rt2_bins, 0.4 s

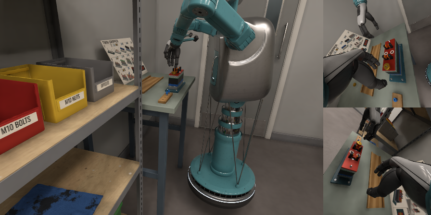R 411 -151 1016, 0 1 -100, 56 83 1, 52, tips 15 13 125, 24 80 125, 7 80 125. L 377 96 1010, 0 2 -100, -46 89 2, 49, tips 15 -16 124, 23 -81 126, 6 -79 125. Base. Camera 297 1230 1210, 11 -92 -37, -99 -13 3

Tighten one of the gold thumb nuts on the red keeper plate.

0 128 128 128 128 128 128 115 128 128 128 128 128 128 128 128 128 127 121 128 127 127 186 167 128 125 128 128 132 128 128 131 128 128 128 128
